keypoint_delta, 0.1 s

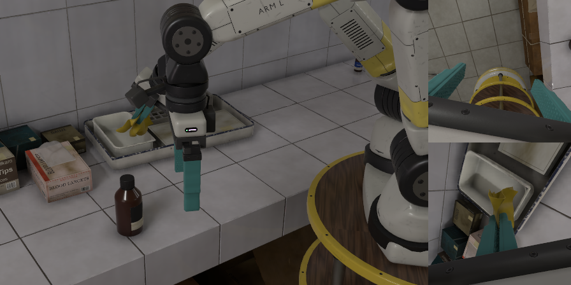R -182 698 1411, -44 81 39, 80 55 -24, 3. L -36 549 862, 0 100 0, -18 0 98, 110. Camera 841, 1 48 88, 100 -2 0

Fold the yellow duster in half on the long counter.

R484504513504492516494489515 L500500500
